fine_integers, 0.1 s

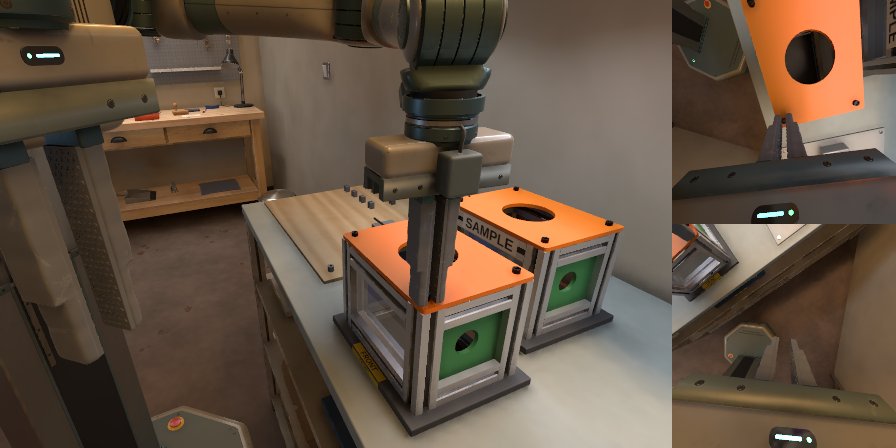R 466 -281 273, 0 0 -100, 0 -100 0, 20. L 646 -54 184, 0 0 -100, 82 58 0, 8. Base. Camera 671 -416 422, -30 86 -41, 95 32 -3
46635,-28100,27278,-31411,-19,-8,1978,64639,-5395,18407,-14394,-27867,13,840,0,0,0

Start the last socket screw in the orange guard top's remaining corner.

46630,-28105,27278,-31418,-17,-4,1978,64672,-5390,18506,-14496,-27819,4,36,3,-6,-4
